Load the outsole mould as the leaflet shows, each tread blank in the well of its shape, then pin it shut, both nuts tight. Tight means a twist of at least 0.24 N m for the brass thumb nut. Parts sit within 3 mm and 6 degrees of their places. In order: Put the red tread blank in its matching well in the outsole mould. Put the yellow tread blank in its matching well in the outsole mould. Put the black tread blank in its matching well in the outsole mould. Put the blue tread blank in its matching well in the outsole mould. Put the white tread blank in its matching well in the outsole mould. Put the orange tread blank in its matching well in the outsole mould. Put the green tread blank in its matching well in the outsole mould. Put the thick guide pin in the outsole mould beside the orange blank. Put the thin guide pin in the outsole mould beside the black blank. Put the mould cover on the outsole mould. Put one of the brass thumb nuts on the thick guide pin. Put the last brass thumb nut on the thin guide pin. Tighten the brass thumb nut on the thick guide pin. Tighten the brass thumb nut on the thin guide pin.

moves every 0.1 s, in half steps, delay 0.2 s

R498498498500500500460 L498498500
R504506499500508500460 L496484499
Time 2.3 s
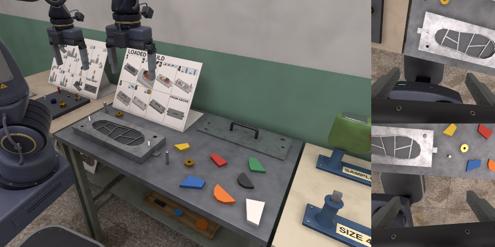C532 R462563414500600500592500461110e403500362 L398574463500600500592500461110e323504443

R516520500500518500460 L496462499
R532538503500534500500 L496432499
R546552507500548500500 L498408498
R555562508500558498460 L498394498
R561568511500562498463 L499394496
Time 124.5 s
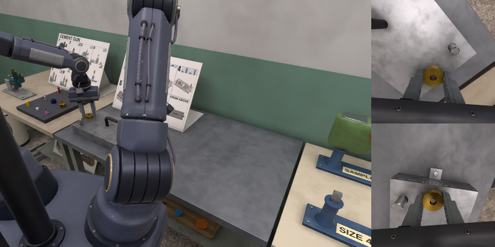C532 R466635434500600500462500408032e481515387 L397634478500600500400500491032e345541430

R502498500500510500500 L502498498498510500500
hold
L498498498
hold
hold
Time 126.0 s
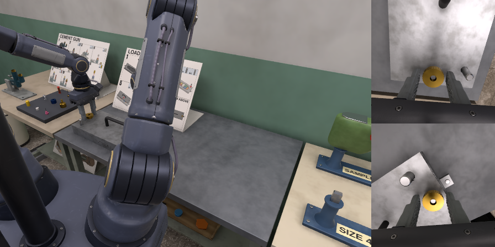C532 R466634434500600500561500420043e490517388 L397634478500600500458500409043e349536429

R501498496500382500500 L500498498500380500500
R501500496500384500500 L502496498500382500500e523486497
R500500498500382500500 L501498496500380500500
R498498500500384500500 L500500498500382500500
R500498498500382500500 L500500498500382500500
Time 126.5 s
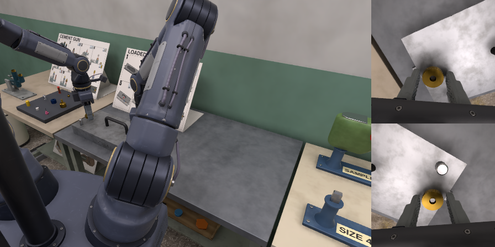C532 R466634434500600500599500511043e501521390 L397634477500600500558500419043e356531428

R500500498500384500500 L500498498500384500500
R500500498500382500500 L500498498500380500500
R500498500500382500500e535528509 L500498498500380500500e527490498
R502500498500384500500 L500498498500382500500
R500500498500384500500 L500498498500382500500
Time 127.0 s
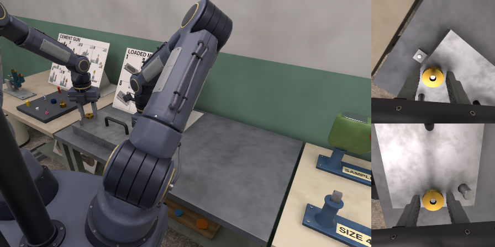C532 R465634434500600500540500592043e509526391 L397635477500600500599500510043e364526426

R500500498500382500500 L500498498500382500500
R500498498500382500500 L500498500500380500500
R500500498500382500500e529532506 L500498498500380500500
R500500498500384500500 L500498498500384500500
R498500498500384500500 L500498498502384500500
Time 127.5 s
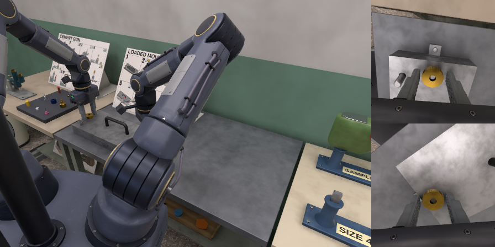C532 R466634434500600500442500582043e516533392 L397634478500600499541501591043e372523425

R498498498502398500500 L500498498502396500500
R500498498500410500460 L500498498500410500460e525498497
R500498498500442500460 L498498498500442500460
R498500498500470500460 L498498498500470500460
R498500498 L501498496500490500466
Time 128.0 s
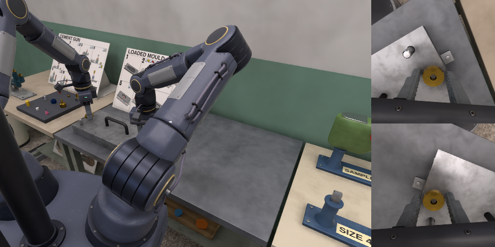C532 R466634434500600500400500505043e522539393 L397634477500600500454500589042e380521423

R500500498500498500466
hold
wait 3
R500500498500546500500 L500498498500546500500
R500500498500592500500e488484498 L500498498500594500500
R500500498500614500500 L500498498500616500500
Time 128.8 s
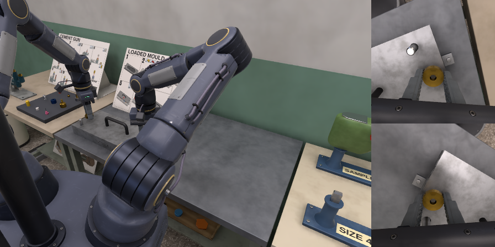C532 R466634434500600500400500498033e522540394 L397634477500600500447500585033e381521423

R500500498500614500500 L500498498500616500500
R500500498500618500500 L500500498500620500500
R500500498500618500500e478476497 L500500498500620500500
R500500498500618500500 L500500498500618500500
R500500498500618500500 L500500500500618498500e458518510
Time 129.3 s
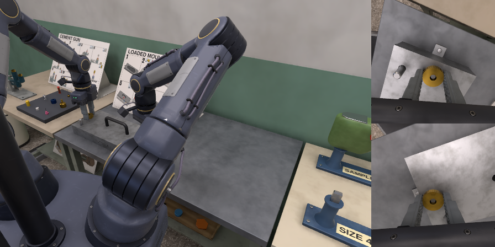C532 R465634434500600500437500578033e517534393 L397634477500600500536500593033e373523424

R500500498500618500500 L500500500500620500500
R500500500500618500500 L500500500500618500500
R500500500500618500500 L500500500500618500500
R500500500500616500500e472482498 L500500500500618500500
R500500500500616500500 L502500500500618500500
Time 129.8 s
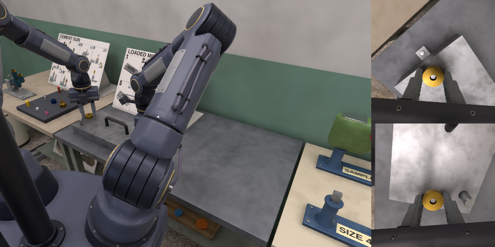C532 R465635434500600500536500593033e510527391 L397634477500600500599500514033e364526426

R500500500500616500500 L502500500500618500500
R500498500500618500500 L502500500500620500500
R500498500500616500500 L502500500500616500500e469524508
R500498500500618500500 L502500500500618500500
R500500500500616500500 L502498498500616498500
